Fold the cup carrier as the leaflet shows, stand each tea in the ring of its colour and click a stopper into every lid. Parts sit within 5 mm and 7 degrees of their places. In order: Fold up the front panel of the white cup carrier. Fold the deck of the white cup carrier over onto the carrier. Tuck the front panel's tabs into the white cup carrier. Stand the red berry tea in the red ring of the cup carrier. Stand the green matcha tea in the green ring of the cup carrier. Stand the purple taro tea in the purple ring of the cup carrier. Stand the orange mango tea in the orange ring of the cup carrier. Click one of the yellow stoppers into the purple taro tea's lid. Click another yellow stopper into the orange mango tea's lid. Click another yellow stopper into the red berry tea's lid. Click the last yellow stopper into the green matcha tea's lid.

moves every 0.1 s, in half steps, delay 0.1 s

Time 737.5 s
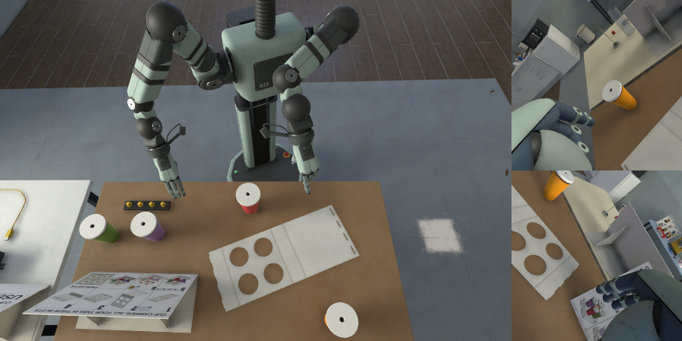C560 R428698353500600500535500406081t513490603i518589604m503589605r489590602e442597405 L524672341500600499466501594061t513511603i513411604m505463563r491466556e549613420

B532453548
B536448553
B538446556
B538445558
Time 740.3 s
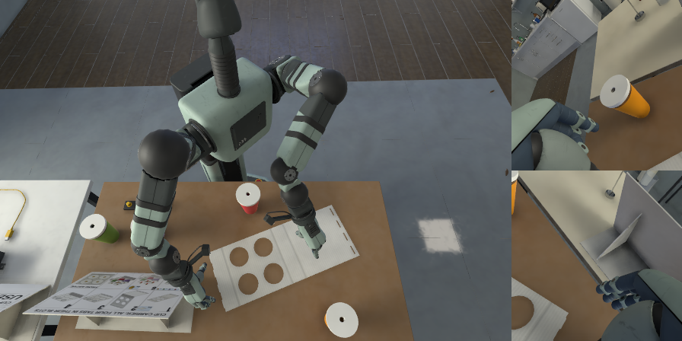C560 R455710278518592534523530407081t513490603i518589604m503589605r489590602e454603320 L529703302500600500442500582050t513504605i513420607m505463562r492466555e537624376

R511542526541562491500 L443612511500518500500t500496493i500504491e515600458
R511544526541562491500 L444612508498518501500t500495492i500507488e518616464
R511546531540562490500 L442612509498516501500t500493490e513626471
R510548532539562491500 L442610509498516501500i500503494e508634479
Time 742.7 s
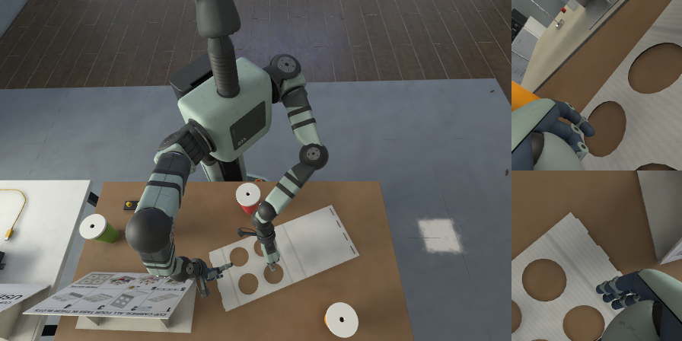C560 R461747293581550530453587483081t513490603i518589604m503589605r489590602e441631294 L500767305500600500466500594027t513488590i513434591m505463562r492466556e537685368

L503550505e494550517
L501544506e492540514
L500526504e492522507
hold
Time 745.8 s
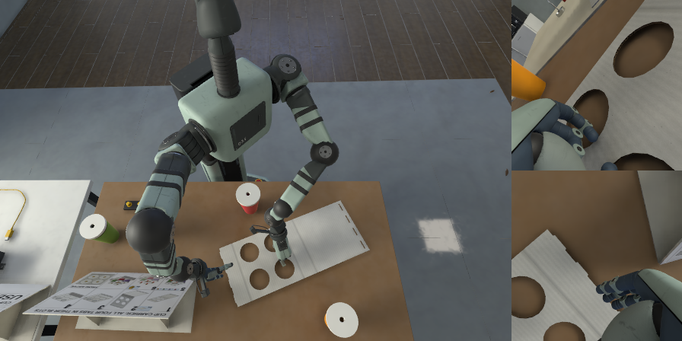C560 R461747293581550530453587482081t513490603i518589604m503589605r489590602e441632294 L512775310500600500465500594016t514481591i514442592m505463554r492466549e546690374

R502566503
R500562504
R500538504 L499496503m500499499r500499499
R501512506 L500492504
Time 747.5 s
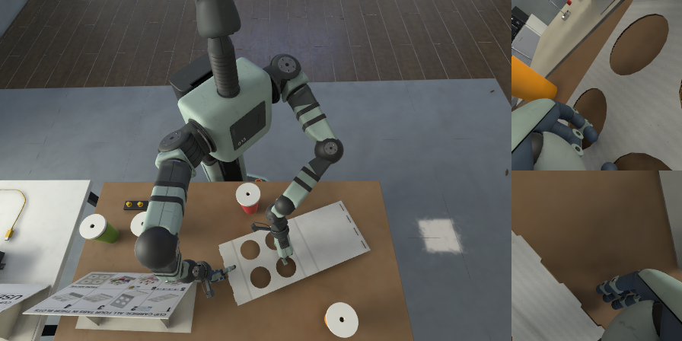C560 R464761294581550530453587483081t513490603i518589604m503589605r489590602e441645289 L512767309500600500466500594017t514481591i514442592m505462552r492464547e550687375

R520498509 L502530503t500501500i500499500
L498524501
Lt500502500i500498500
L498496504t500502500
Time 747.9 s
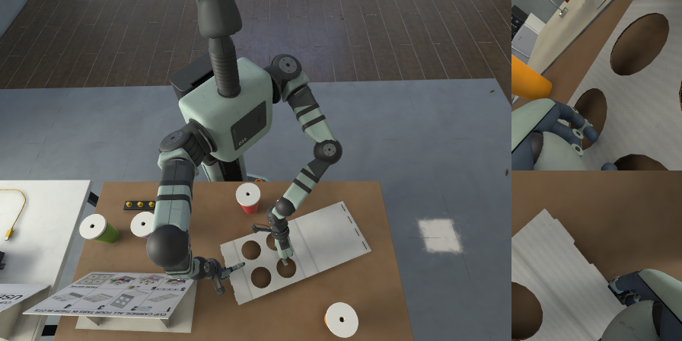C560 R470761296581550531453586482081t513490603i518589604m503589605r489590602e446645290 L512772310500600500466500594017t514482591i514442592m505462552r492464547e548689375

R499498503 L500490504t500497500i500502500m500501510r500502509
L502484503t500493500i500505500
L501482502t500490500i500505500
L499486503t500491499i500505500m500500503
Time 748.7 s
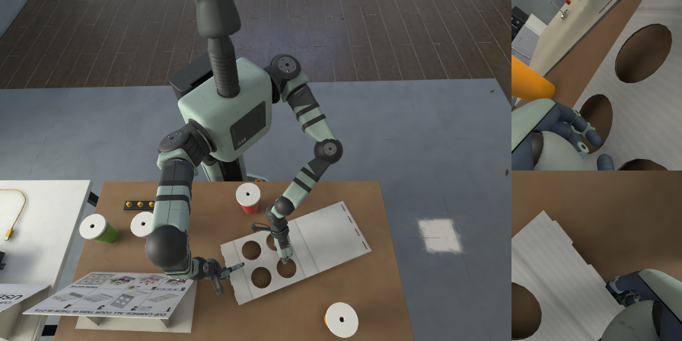C560 R470761296581550531453587482081t513490603i518589604m503589605r489590602e446645290 L512769310500600500465500594006t515474590i515449592m505463562r492466556e549688374

L499532503t500497500
L500534504t500497498i500504498m500500499r500500499
R502494503 L500528504t501493496i501507496m500500497r500500497
R513480506497500507500 L500522507t501492496i501508496
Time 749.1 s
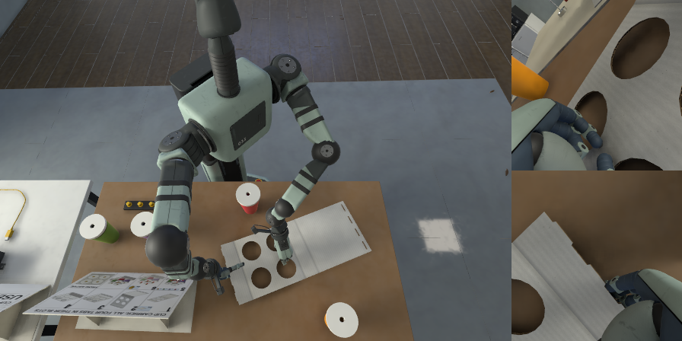C560 R469761296581550531453586482081t513490603i518591604m503589605r489590602e446645290 L512774309500600499465501594002t515472590i516452590m505463562r492466556e547690374

R525464511495500515500i500497501 Lt501494498i501506499m500500497
R540460516491500520500i500496502 Lt500498501i500502502m500500497r500500498
R549468519489500521500i500494502 Lt500500502i499500503r500500498
R555482521491500520500 Lt500501502i499498503m500500497r500500498
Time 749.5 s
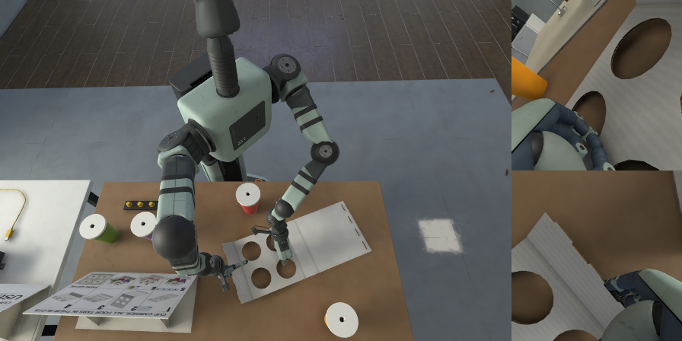C560 R473756298576558529446582480081t513490603i518593603m503590605r489590602e453637293 L512775309500600499465501594000t515467586i517457587m506463558r492466553e547690374

R556492520491500520500i500494502 Lt500502502i499497503r500500498
R556506520491500520500 Lt500503502i499496503m500500497r500500498
R555516521491500520500m500497501 Lt500504503i499496504m500499499r500499498
R549526519492500519500m500496501 L499510505i499496504m500500501r500499500
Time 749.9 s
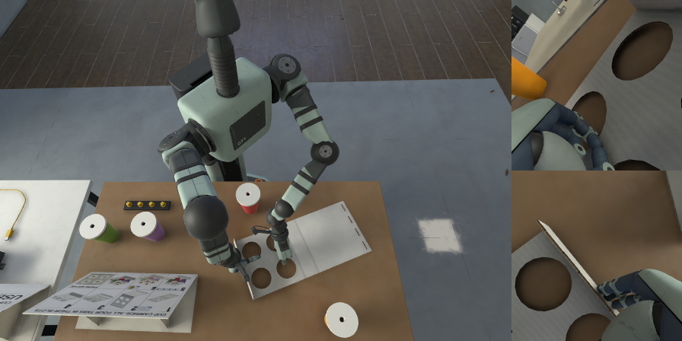C560 R483755301566570525434571475081t513490603i518589604m503592605r489590602e470633302 L512776309500600499465501594000t515467587i516456587m506463555r492466550e547691374

R543534516493500516500i500497501 Lt500504503m500500503r500500501
R531536512496500509500 Li499496503r500500503
R519532508498500504500i500503499m501496501 L499506505i499495503
R509520504i500505498 L499498505t499508504i498491504m500500502r500500502
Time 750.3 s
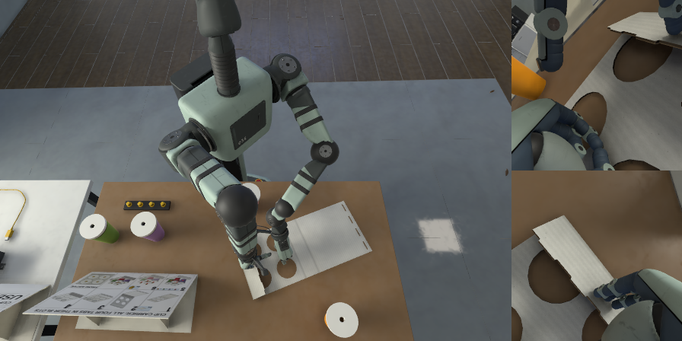C560 R490762304557579522426562472081t513490603i518583606m503591605r489590602e483638308 L512776309500600499465501594000t515468588i516456588m506463557r492465550e547691374

L499488503t499513504i498484504m500501503r500501503
R502500503 L501488502t498517502i497481502m500501503r500501503
Ri500504499 Lt499514501i498486500m500500504r500501503
Rm500501500 Lt499509500
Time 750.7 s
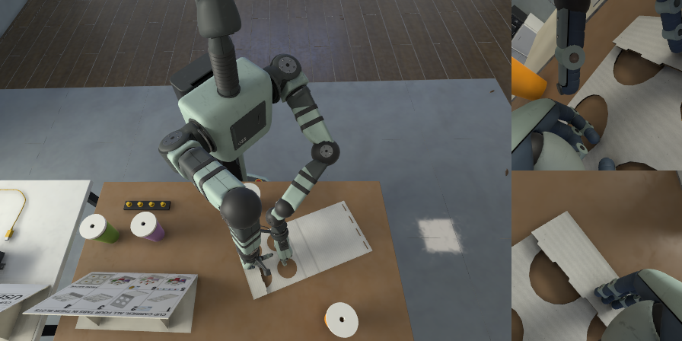C560 R491764304557579522426561472081t513489603i517585606m504587606r489590602e485640308 L512775309500600500466500594014t514479591i514441592m506464560r492466554e547690374

Ri500504499m500502500 L499500503t500504499
L499506503i500499500
Rm499503500 L499512503t500497499i500502500
Lt501496500i501505500
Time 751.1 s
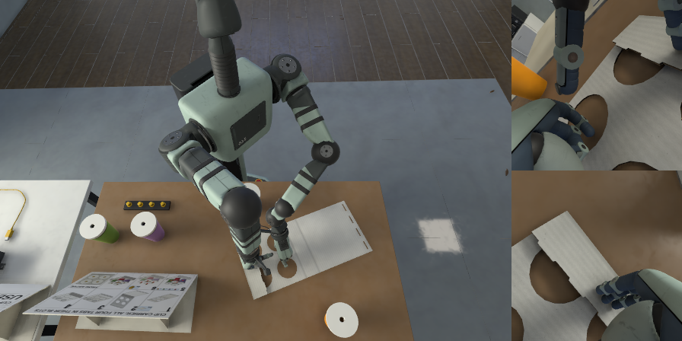C560 R491764304557579522426561472081t513489603i518589604m504587606r489590602e485640308 L512775310500600500465500594027t513488591i513434591m506464563r492467556e547690374

L499500503
Rm499504499 Lt501497500i501505500
R496496500501500497500 Lt500498500i500505500
R478474495504500491500m499504499 Li500505500
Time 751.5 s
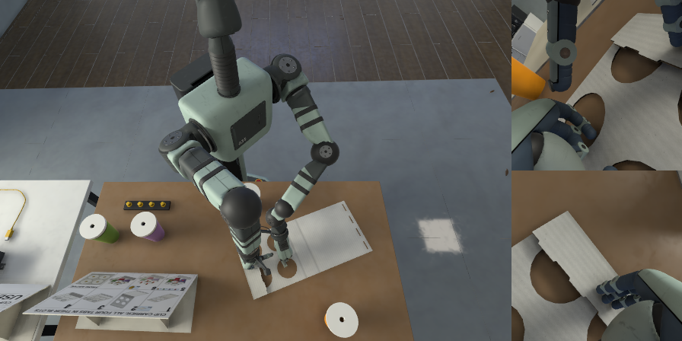C560 R491764304557579522426561472081t513489603i518589604m504587606r489590602e485640308 L512776310500600500466500594020t514484591i514439591m506464563r492467556e547690374

R455450487508500481500m499504499 Lt500498500i500504501
R429448487509500476500m500504499 Lt500497500i500499501
R413464492511500475500m500501500 Lt500499500i500501500
R406490498511500475500m501499501 Lt500497499i500504499m500500498r500499499
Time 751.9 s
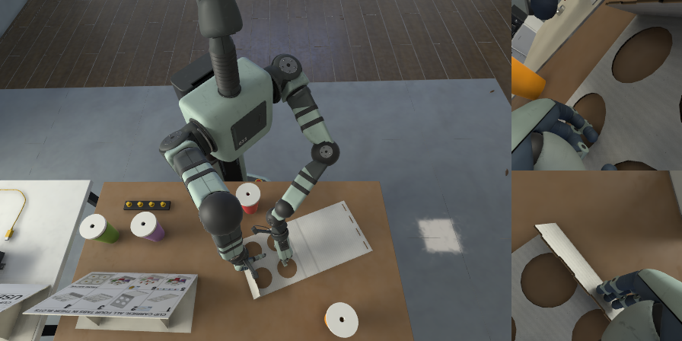C560 R483756302565571525433570474081t513489603i518589604m503592605r489590602e471633302 L512776309500600500466500594017t514482591i514442592m506464563r492467556e547690374

R403512502511500475500m501498501e382538447 Li501505498r500500498
R402528508511500475500 Lt501496499i501506498m500500497
R407532509509498476500m500499500 L502500503r500500498
R440522508505498485500 L502494503m500500498
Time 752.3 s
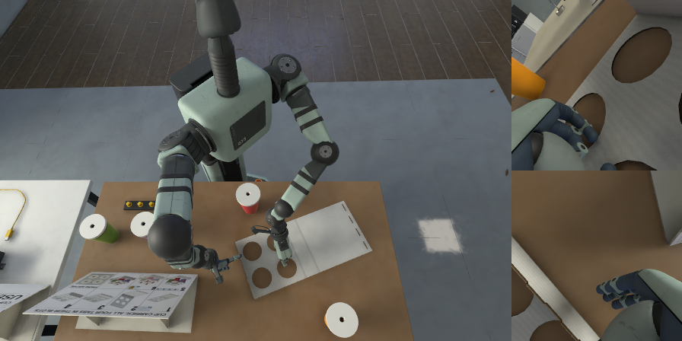C560 R464756302577556529447583481081t513490603i518589604m504591605r489590602e446639291 L512776310500600500466500594016t514481591i514442591m506463561r492466554e547690374

R477508504 L502488503r500499498
L502476503
R505498504500500500500 L504462502e510490501
L501442502t500495498i501507498m500500499r500500499e512484500
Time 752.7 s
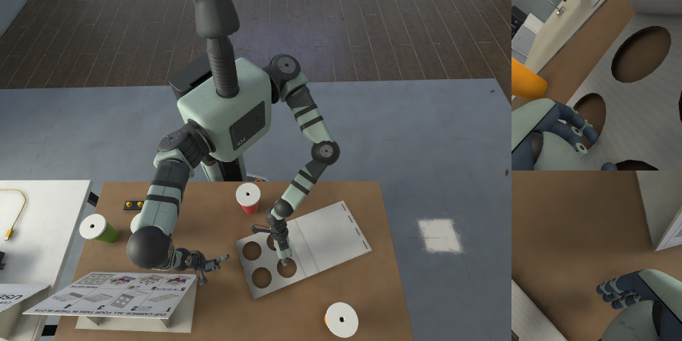C560 R456759303581550531453586482081t513490603i518589604m503590605r489590602e437644290 L512774310500600500466500594016t514481591i514443592m506463559r492466552e548689374

L498428501t500493497i501508497m500500498e512476497
R498498501 L498418501e511468496
L499422503t500492497i502509496m500500498r500499499
L502448503
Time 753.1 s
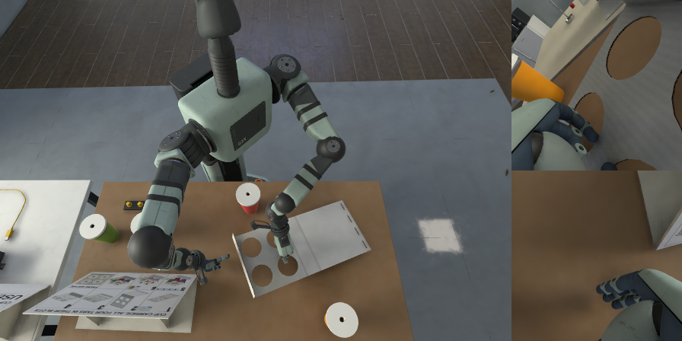C560 R456759303581550531453587482081t513490603i518589604m503590605r489590602e436644290 L512760310500600500466500594016t514481591i514442592m506463557r492466551e551684374

L502480503t500491497i502511496r500499498
Lt500490496i502512495m500499499
hold
R504498502 Lt500488495i502513494m500499498r500500499
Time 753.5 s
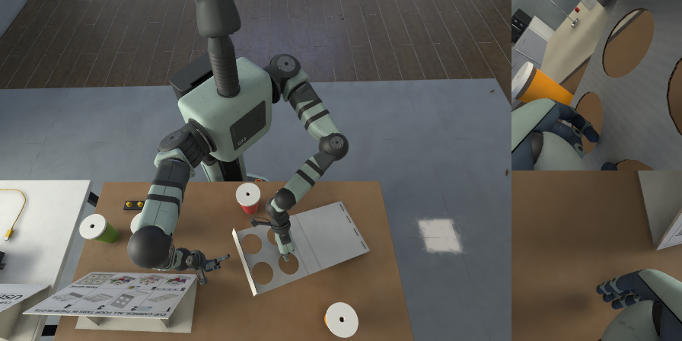C560 R457759303581550531453587482081t513490603i518589604m503590605r489590602e436644289 L512754310500600500465500594016t514481591i514443592m506463556r492464549e552681374

R523498512
R546498522 Lt501487495m500500498r500500498
R558500526500502500500
R559500525
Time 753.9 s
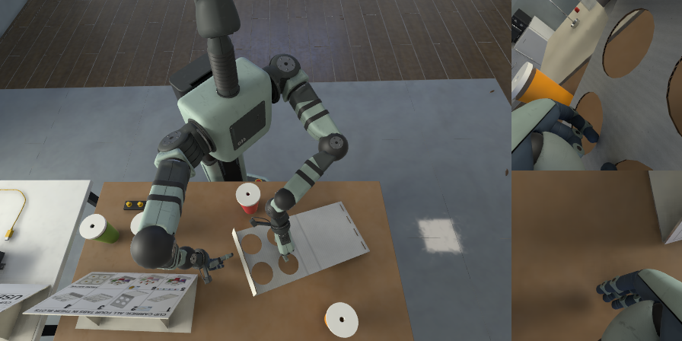C560 R461759304581550531453587482081t513490603i518589604m503590605r489590602e439644289 L512754310500600500465500594016t514481591i514443592m506462554r492464548e552681374

R557500524 L499498503
R552498525
R534498517 Lt501490496i502511495r500499500
Lt500493498i501508497
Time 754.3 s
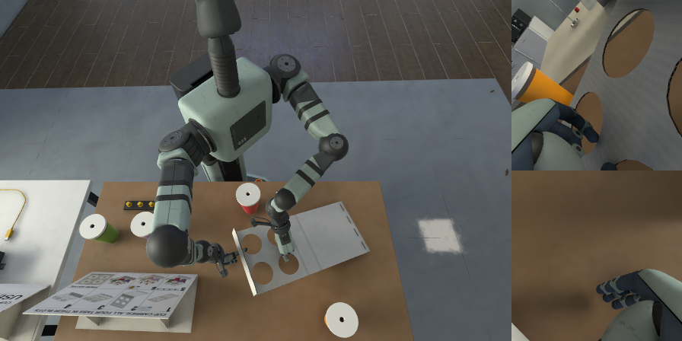C560 R473759309581550530453587483081t513490603i518589604m503590605r489590602e447645290 L512754310500600500465500594016t514481591i514443592m506462553r492464547e552681374

Lt500498499i500503499r499500500
Lt500501500i500499500r500501500
hold
Lt500502500
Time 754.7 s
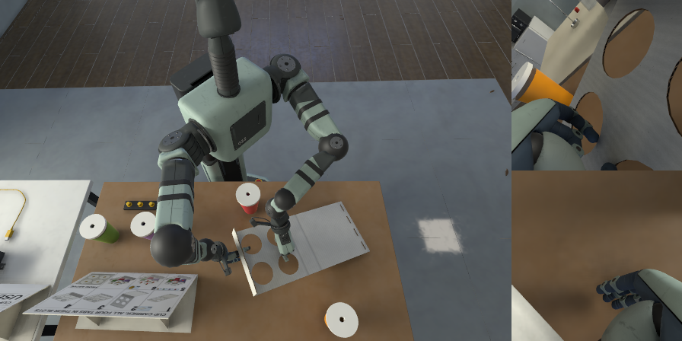C560 R475759310581550530453587483081t513490603i518589604m503590605r489590602e448645290 L512754310500600500465500594016t514481591i514443592m506462553r491464547e552681374

Lt500503500i500496500m500501502r500501502
Lt499505500i499493500m500500505r500501504
Lt499507499i499491499m500501506r500502505
Lt498505499m500501506r500501505
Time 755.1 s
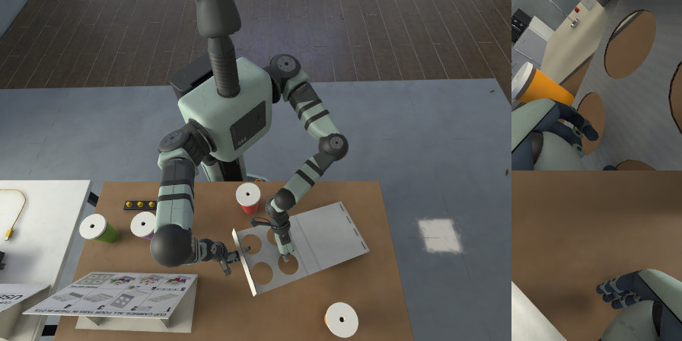C560 R475759310581550530453587483081t513490603i518589604m503590605r489590602e448645290 L512754310500600500465500594021t514484591i514439592m506463555r491465549e552681374

Lt500503499m500500504r500500505
L499496503m500500503
L500482504t500504502i499496502
L500468507499504498500t500502501i500498500
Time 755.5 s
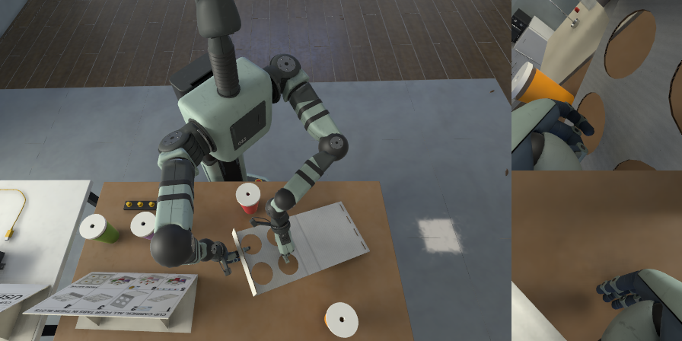C560 R475759310581550530453587483081t513490603i518589604m503590605r489590602e448645290 L512753310500600500465500594029t513489590i513432591m506464561r492466555e552681374

L504468519498522492500t501505503i500496503
L508476533496544489500t501502502i500498502e550476528
L513486548493562485500t500505505i500495506e570470547
L515494556493574481500t499503504i500499501e573468556
